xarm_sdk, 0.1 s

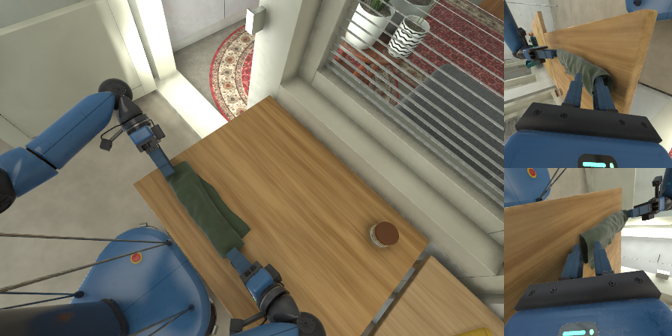R 355 -161 31, 0 84 -54, 0 54 84, 24. L 356 130 43, 0 -84 -54, 22 53 -82, 24. Base. Camera 293 -200 679, 35 27 -90, 76 -65 9
right.set_servo_cartesian([354.9, -161.4, 31.3, 122.9, -0.2, 180.0])
right.set_gripper_position(217)
left.set_servo_cartesian([356.3, 129.9, 43.1, -123.5, 10.8, 172.8])
left.set_gripper_position(219)
base.move(0.0, 0.0, 0.0)

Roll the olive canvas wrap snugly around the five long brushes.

right.set_servo_cartesian([354.8, -161.4, 31.4, 122.9, -0.2, 180.0])
left.set_servo_cartesian([356.1, 126.7, 44.4, -123.5, 10.8, 172.8])
